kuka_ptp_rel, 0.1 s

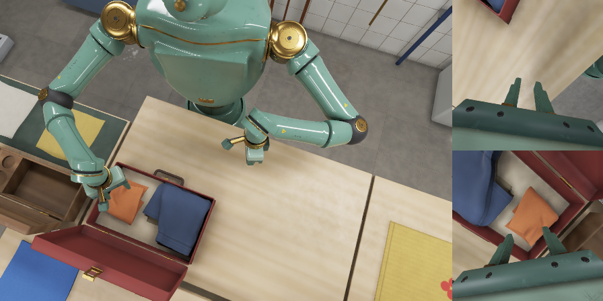R joints 74 42 -59 97 111 -122 52, 543 -232 124, 11 4 -99, 61 -79 4, 60. L joints 76 50 -65 139 123 -132 50, 377 188 156, 17 0 -99, -97 -17 -16, 28. Torso joints 285. Base. Camera 637 142 1060, -29 -4 -96, -14 99 0

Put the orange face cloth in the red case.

R: PTP_REL {A1 -0.87, A2 0.76, A3 0.21, A4 2.02, A5 -2.07, A6 1.51, A7 3.51}
L: PTP_REL {A1 0.06, A2 -0.01, A3 -0.01, A4 -0.01, A5 0.05, A6 -0.01, A7 0.02}
